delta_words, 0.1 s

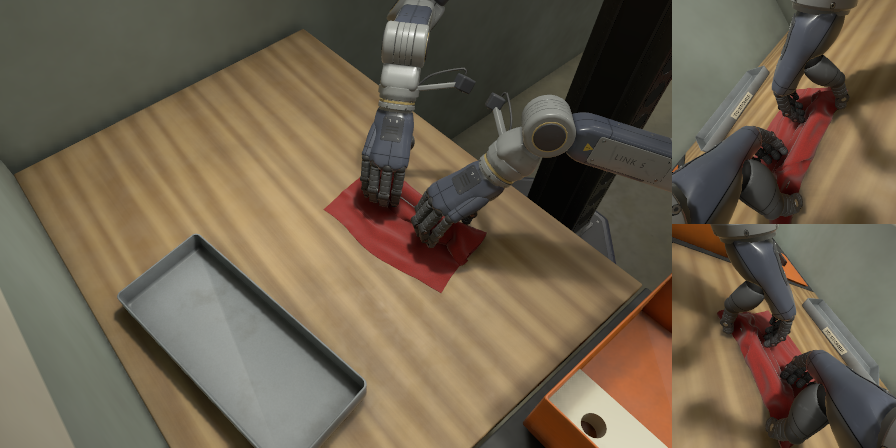R 71 731 607, 0 100 0, -25 0 -97, 57, tips 15 11 124, 21 83 126, 4 83 126, -13 84 121, -28 86 109. L 149 732 523, 0 100 0, 98 0 20, 58, tips 15 -11 125, 21 -83 125, 4 -84 126, -13 -84 122, -28 -86 109. Base. Camera 1574, -4 81 58, 100 5 0

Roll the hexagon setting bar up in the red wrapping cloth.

R left 1 down 5 near 1 tipaway 0 open 1t500499501i500500500m500500500r500500500l500500500 L down 5 near 1 tipaway 0t500500500i500500500m500500500r500500500l500500500
